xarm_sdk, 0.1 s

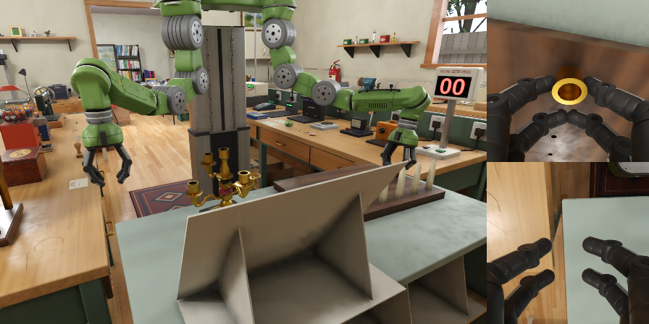R 372 -507 1031, 0 0 -100, 0 100 0, 29, tips 18 -23 147, 18 22 147, -18 22 147, -18 -22 147. L 517 419 927, 2 -24 -97, 100 10 0, 23, tips 18 21 146, 18 -19 146, -18 -7 142, -18 7 142. Base. Camera 1176 -513 1321, -85 42 -33, 45 89 -2
right.set_servo_cartesian([371.7, -507.3, 1030.5, -180.0, -0.1, -180.0])
right.set_gripper_position(197)
right.move_thumb(18.4, -22.8, 146.7)
right.move_index(18.4, 22.5, 146.6)
right.move_middle(-18.4, 22.5, 146.6)
right.move_ring(-18.4, -22.4, 146.6)
left.set_servo_cartesian([517.4, 419.1, 927.4, -179.7, 14.1, 95.8])
left.set_gripper_position(158)
left.move_thumb(18.1, 20.6, 146.0)
left.move_index(18.4, -18.9, 146.0)
left.move_middle(-18.4, -6.5, 141.8)
left.move_ring(-18.4, 6.6, 141.8)
base.move(0.0, 0.0, 0.0)

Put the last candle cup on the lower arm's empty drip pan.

right.set_gripper_position(200)
right.move_thumb(18.4, -23.2, 146.1)
right.move_index(18.4, 22.6, 146.6)
right.move_middle(-18.4, 22.6, 146.6)
right.move_ring(-18.4, -22.6, 146.6)
left.set_servo_cartesian([517.4, 419.1, 933.0, -179.8, 14.1, 95.8])
left.set_gripper_position(59)
left.move_thumb(18.2, 8.0, 142.3)
left.move_index(18.4, -2.2, 140.2)
left.move_middle(-18.4, -2.6, 140.8)
left.move_ring(-18.4, 2.7, 140.9)
base.move(-0.1, -0.1, 0.0)
